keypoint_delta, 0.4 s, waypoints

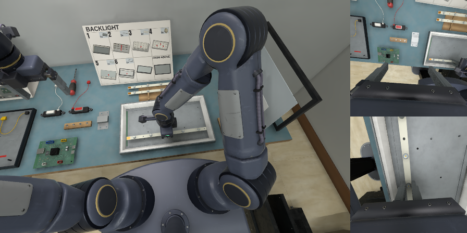R -38 688 283, 0 100 0, -14 0 99, 15. L -396 402 297, 0 100 0, 99 0 15, 110. Base. Head -8 62. Camera 736, 0 88 47, 100 0 0

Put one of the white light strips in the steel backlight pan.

R501516498499500505500500495 L500500500 B500500500
